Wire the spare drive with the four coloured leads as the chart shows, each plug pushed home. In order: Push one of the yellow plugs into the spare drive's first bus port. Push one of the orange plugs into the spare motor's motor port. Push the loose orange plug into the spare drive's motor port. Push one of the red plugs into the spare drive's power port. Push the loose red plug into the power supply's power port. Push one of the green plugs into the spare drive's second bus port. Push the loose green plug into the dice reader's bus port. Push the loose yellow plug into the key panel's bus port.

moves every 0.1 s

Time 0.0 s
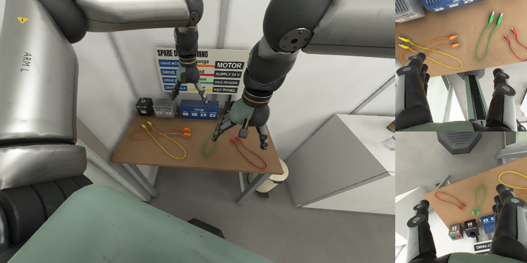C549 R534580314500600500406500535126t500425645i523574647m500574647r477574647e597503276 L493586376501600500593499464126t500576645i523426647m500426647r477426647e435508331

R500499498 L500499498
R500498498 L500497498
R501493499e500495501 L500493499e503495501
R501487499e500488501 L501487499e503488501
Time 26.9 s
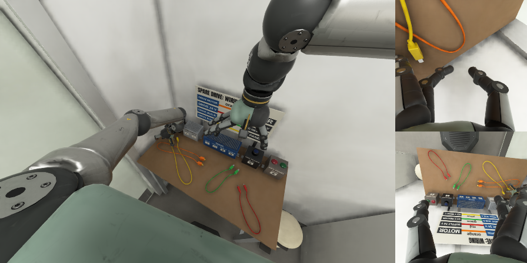C549 R534581314500600500406500535126t500424645i523603629m500574647r477603629e597503276 L436683394436575518429451450028t500524645i523400632m500478647r477397629e446585335

L512490501502503496500
L523497502504506491500i500496496
L526504502507510484500
L527510501510513479500
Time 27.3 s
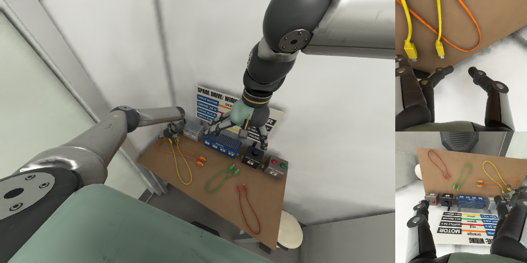C549 R534581314500600500407500535126t500424645i523603629m500574647r477603629e597503276 L446683396453583531416469455028t500524645i523400631m500478647r477397629e435581336

L522512500510514478500
L519512500509513480500
L512510500507510485500
L508508499505507490500
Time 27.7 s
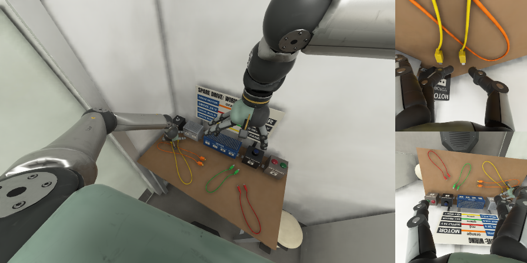C548 R534581314500600500406500535126t500424645i523603629m500574647r477603629e598503277 L454689397481587546405496468028t500524645i523400631m500478647r477397629e417580331

L504504499502504495500
L501501499501501498500
Le502498502
hold
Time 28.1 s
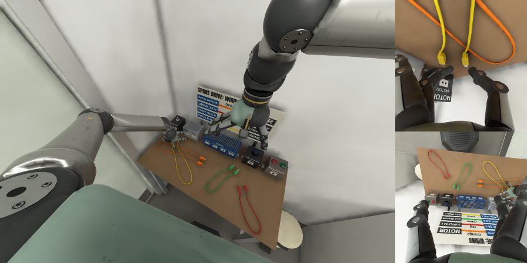C549 R534581314500600500407500535126t500424645i523603629m500574647r477603629e598503276 L454689397484587548405499470028t500524645i523400631m500478647r477397629e414579330

hold
hold
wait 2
L501500498
hold
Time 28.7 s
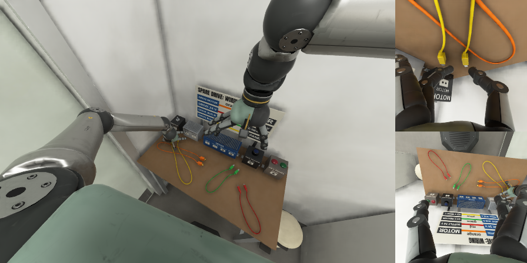C549 R534581314500600500406500535126t500424645i523603629m500574647r477603629e598503276 L454689397484587548405499470028t500524645i523400631m500478647r477397629e414579330

hold
hold
L495500501501497500500i500498498m500502499r500501501
L490502503501494500500t500496499i500499499m500508498r500502502
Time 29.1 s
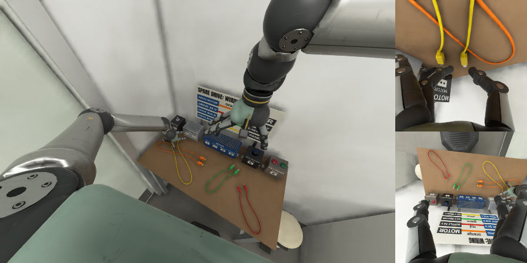C548 R534581314500600500406500535126t500424645i523603629m500574647r477603629e598503276 L454690397484586548405499468028t500524645i523400631m500478647r477397629e414579330

L493506501t500499500i500497498m500502500r500501500
L499509500t500497499m500504499r500501501
L500511499t500500501m500497501r500499499
L500510499m500500501
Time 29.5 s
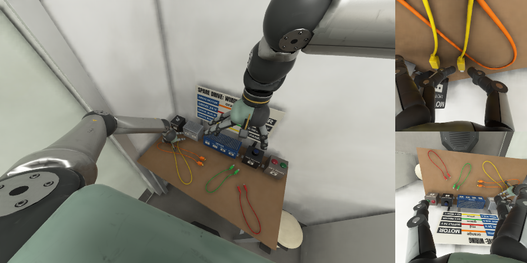C549 R534581314500600500406500535126t500424645i523603629m500574647r477603629e598503276 L452694398482586547406500465022t500521644i523398630m500482646r477398629e416582330

L501507499t500497501m500503501
L501503498t500495500
Lt500495500m500506500
Lt500495500m500506500
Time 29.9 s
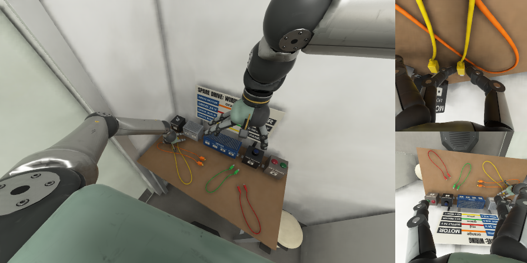C549 R534581314500600500407500535126t500424645i523603629m500574647r477603629e598503276 L452697398482586547406500465015t500518645i523397629m500485647r477397629e417583330

Lt500495500m500506500
Lt500495500m500506500
Lt500495498i500501501m500509496r500501501
Lt500485493i500505504m500524487r500505505
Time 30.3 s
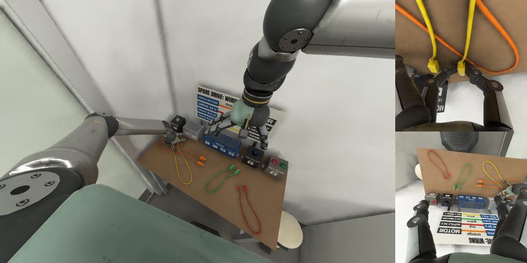C548 R534581314500600500406500535126t500424645i523603629m500574647r477603629e598503276 L452696398482586547406500465010t500516645i523398629m500488647r477398629e417583330

Lt500475486i500506505m500537475r500506505
Lt500473485i500506505m500538474r500506505
R501500498t500502500m500499500 L501498499t500473485i500506505m500539474r500506505
R501505498501497501500t500505500m500495500 L501494499i500506505r500506505
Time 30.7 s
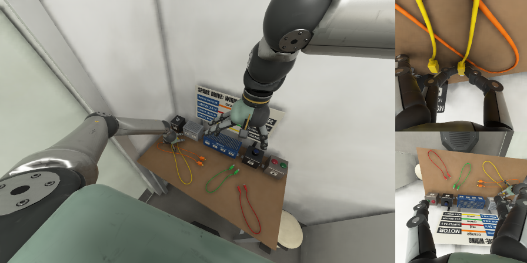C549 R534581314500600500406500535126t500425645i523603629m500573647r477603629e598503276 L452696398482586547406500465007t500514644i523404635m500489646r477404635e417583330

R501511498502492501500t500508500m500492500e505500497 L500489499t500474486i500507505r500507505
R502520497503487502500t500510500m500490500e506496493 L500482499i500507504
R502526497504483503500t500510500m500490500e509498493 L501476497
R503530497505481504500t500509500m500489500e513507497 L504475485i500506503r500504502
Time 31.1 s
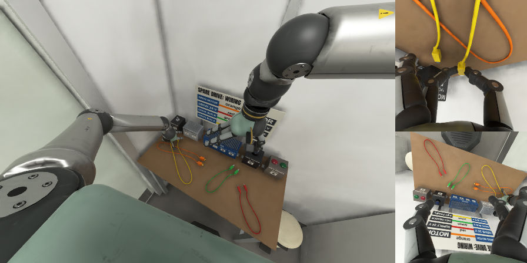C549 R535591314496600504401496514107t500437646i523603629m500561647r477603629e600503274 L452688397482586547406500465007t500514644i523413640m500489646r477411640e413579330

R503530498505480505500t500507499m500489499e516515500 L510479471500501501500i500507504r500505503
R503532498505479504500t500506499m500489499 L516483464500505501500
R503531499505479504500t500506500m500489500e516527505 L521488463500512500500i500506503r500505503
R503531499505480504500t500507500m500489500 L523494464500521500500
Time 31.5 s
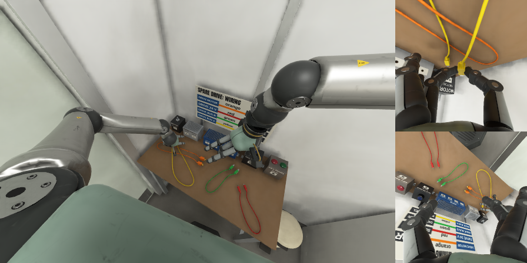C548 R536605314488599509402490482087t500443645i523603629m500548646r477603629e607511275 L459682382488586550402500478007t500514644i523420644m500489646r477416643e407576328

R502531499506480504500t500508500m500489500 L523496465500528500500e483488494
R502530498506480504500t500509500m500488500 L524497466500532500500
R503530498505480504500t500509500m500488500 L526497467500535500500
R504531498505479504500t500509500m500488500 L527498469500536500500
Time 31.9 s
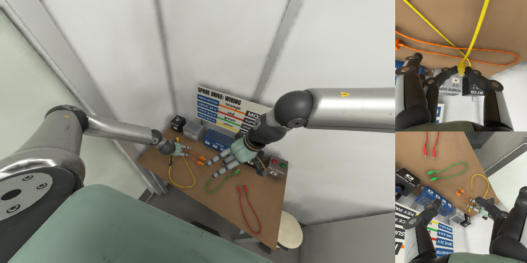C548 R536619314479597511414487452065t500452645i523603629m500534647r477603629e614522276 L471681368513586549404499527007t500514644i523421645m500489646r477418644e399571325

R505531499505479504500t500509500m500488500 L528499471500535500500
R504532500505480504500t500509500m500488500 L528500471499535500500
R503533500505480504500t500509500m500495500e510523498 L529500471499536499500e502496502
R503532499505480504500t500510500m500495500e508521498 L528501472500535499500e506497505
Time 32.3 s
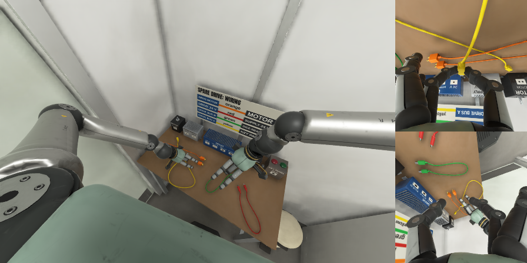C548 R538633314470595510434487426044t500462645i523603629m500523647r477603629e618532275 L483681355536586535431499573007t500514644i523421645m500489646r477418644e397570324

R503531498506479504500t500511500e508522498 L528503471500536500500e511500508
R503531497506479504500t500512499e506522498 L528505471500536500500e516500511
R503531498505479504500t500503500m500498500e504522500 L528505471499535500500
R503531498505479504500t500507498i500497502m500488496r500497502e502522501 L528507471499531500500
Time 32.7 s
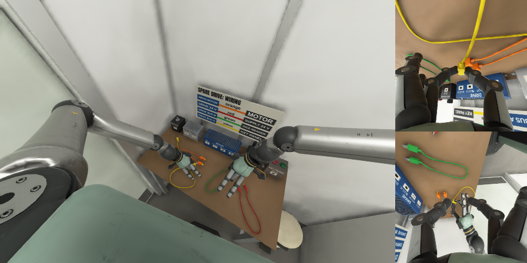C548 R539648314462592506461490408032t500471645i523603629m500520646r477603629e621542275 L496684342549587512478500597007t500514644i523421645m500489646r477418644e403569328

R503531499505480504500t500502500i500499500m500501500r500499500e499519503 L529509473500526500500e525511511
R503532499505479504500t500505500i500501500m500502501r500501500e496519505 L530514473500520500500e527520508
R502531499506479504500t500504501m500506502e494518506 L528518476500513500500e527521506
R502528500505482504500t500506498i500500501m500492497r500500501e493517507 L516519486500506500500
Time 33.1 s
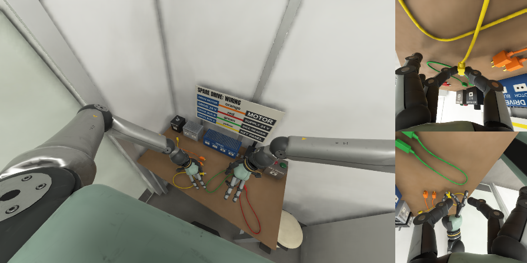C548 R540662314455589500492496400027t500476645i523603629m500520647r477603629e619550276 L508691331550587498504500600007t500514644i523421645m500489646r477418644e414576332

R502523500504485503500t500513495i500496504m500479491r500496504e495519504 L505517496
R501517499503489502500t500501500i500500501m500502500r500500501e497518502 L501514499
R499511499502493501500m500509503e497514502 L501509500500500500500
R499504499501496500500e498508501
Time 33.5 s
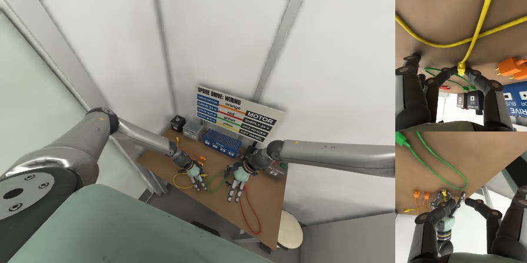C548 R540669314453588496507499400020t500479644i523601630m500517645r477601630e618557277 L509696332550587497505501600007t500514644i523418643m500489646r477418644e418580332

R500501499e499503500 L499503498
hold
R500499499
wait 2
R500498499
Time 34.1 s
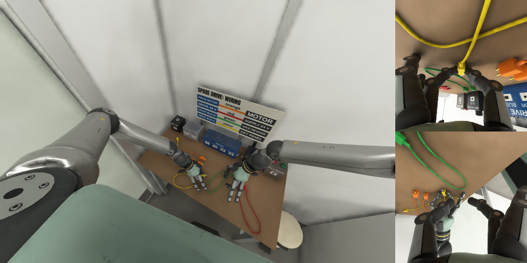C548 R540669314453588496508499400025t500478645i523601630m500521646r477601630e618558277 L509696332550587496505502600007t500514644i523419643m500489646r477418644e419580332

R500498498
hold
hold
hold
R497499501 L500502499t500486494i500502501m500522489
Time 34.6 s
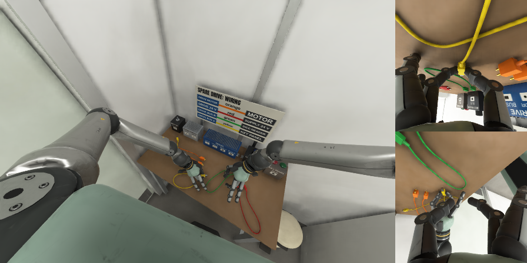C548 R540669314453588496508499400025t500478645i523601630m500521646r477601630e618558277 L509696332550587496505502600007t500514644i523418643m500489646r477418644e419580332

R493500503 L500502500t500501500i500501500m500501500
R488502505 Li500501500m500499500
R485502508 L500500499i500501501
R483503509 L498498499t500500499m500500499
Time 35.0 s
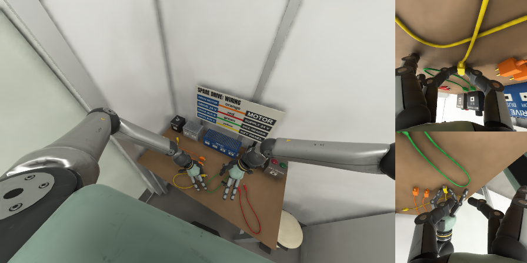C548 R534670318453588496508499400025t500478645i523601630m500521646r477601630e614559281 L509696332550587497505501600012t500516645i523417643m500487647r477418644e419580332

R483504509 L495494499t500501499m500500499
R483503509 L491486499t500505500i500501500m500496500r500499499
R483503509 L488478499500499499500t500503500i500494496r500493496
R483505508 L485472500497497499500t500506501i500490494m500494500r500490494
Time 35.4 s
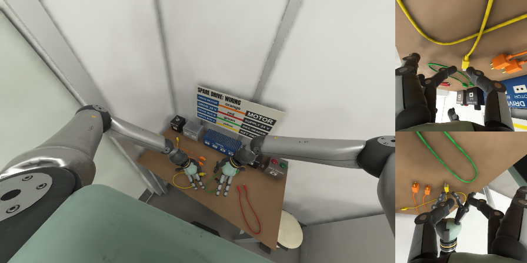C549 R527672322453588496508499400025t500478645i523601630m500521646r477601630e607562285 L505689332550586497503501600018t500519644i523416642m500483647r477415642e413576331

R482505508 L483468501492495498500t500507501i500487492m500493500r500487492
R483506509 L482465503486492496500t500505501i500489493r500490492
R484507509e482506509 L482465503481489494500t500503500i500490493r500491493
R485508508e481507509 L482464503479487493500i500492494r500492494e474483487
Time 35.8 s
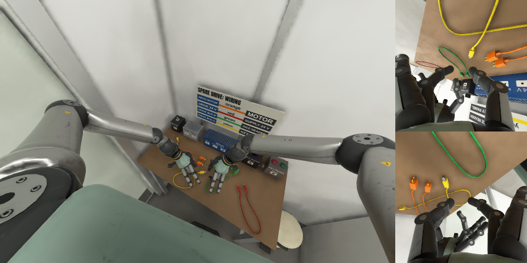C549 R519675326453588495508499400025t500478645i523601630m500521646r477601630e600565289 L497674333557581486490524597029t500524645i523402633m500478647r477402633e401568327

R486509508501500500500e482508507 L482465502478486493500i500494495r500494495e477486487
R487512507 L481465502477486493500
R489515506 L481466502477487493500r500498498
R492515504 L483469501479488494500
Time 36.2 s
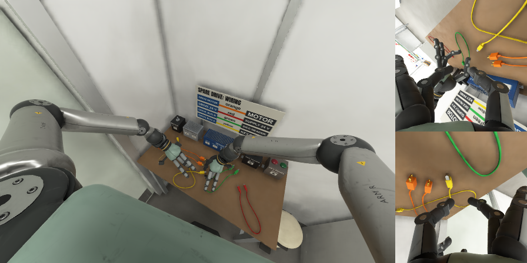C548 R514680330453588496508500400025t500478645i523601630m500521646r477601630e593570292 L490661334568569475477553582030t500524645i523398629m500477647r477400632e390562319

R495513503 L486474501482489495500
R498509501 L491481500488493496500
R500506499 L495488500492496497500
R501503498 L498494499496498498500
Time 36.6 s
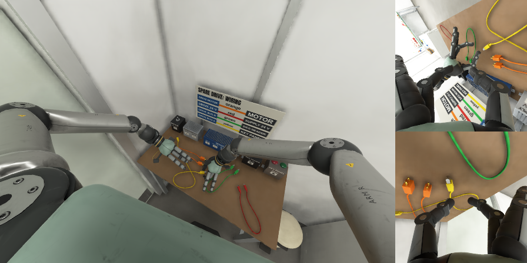C548 R513685331453588496508500400025t500478645i523601630m500521646r477601630e590573292 L485651335575559470471570565030t500525645i523398629m500477647r477399631e384561314

hold
L501499498500500500500
hold
R500499501
R499499510 L500499499
